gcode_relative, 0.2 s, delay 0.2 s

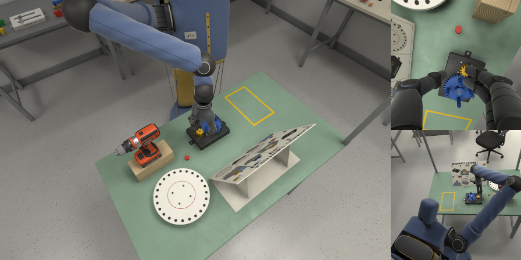R 714 -129 985, -2 -1 -100, -83 -56 2, 39, tips 0 -31 176, 15 30 178, -15 30 178. Base. Camera 1276 -277 1853, -54 11 -83, 24 97 -3

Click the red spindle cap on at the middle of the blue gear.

G91 G1 X22.5 Y-31.9 Z-21.7 A-0.4 B1.0 C-5.7 S23.8
M100 (thumb) 0.0 7.3 -3.0
M100 (index) 0.0 -4.5 -2.0
M100 (middle) 0.0 -4.9 -1.8
